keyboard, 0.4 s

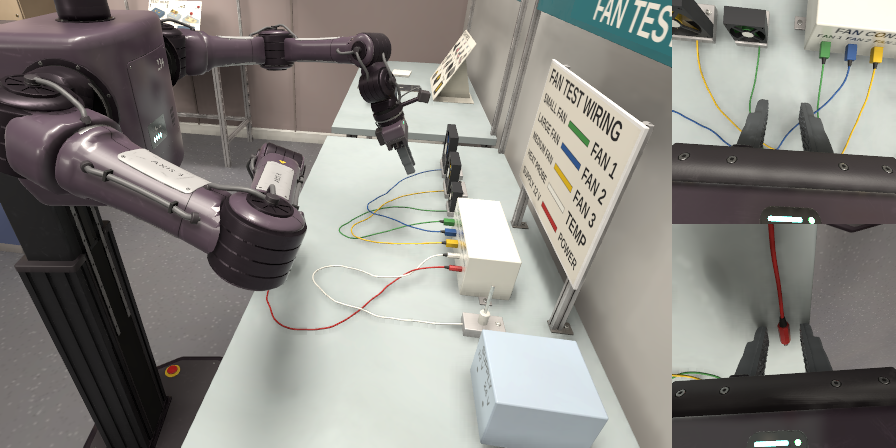R -109 571 773, 5 92 39, -99 0 15, 32. L 189 430 928, 44 89 -7, -15 0 -99, 32. Base. Camera 587, 1 55 84, 100 -2 0

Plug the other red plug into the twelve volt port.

R> x32
